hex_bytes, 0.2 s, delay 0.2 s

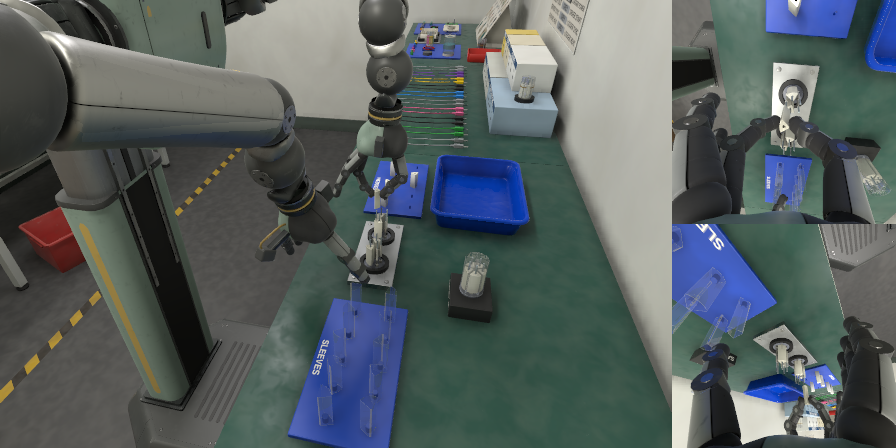R -28 464 561, 24 93 28, -75 0 66, 126, tips 0 -75 145, 23 74 147, 0 74 147, -23 74 147. L 69 441 729, -6 100 2, 97 6 -23, 7, tips 0 14 144, 23 -78 145, 0 -10 146, -23 -77 145. Base. Camera 568, -2 58 81, 100 3 0

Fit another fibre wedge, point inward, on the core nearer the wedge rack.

8008008008008008000008008008008008008008008008008008008008167FB81D82280B81CFFF800800800800800800800800800800800800800800800
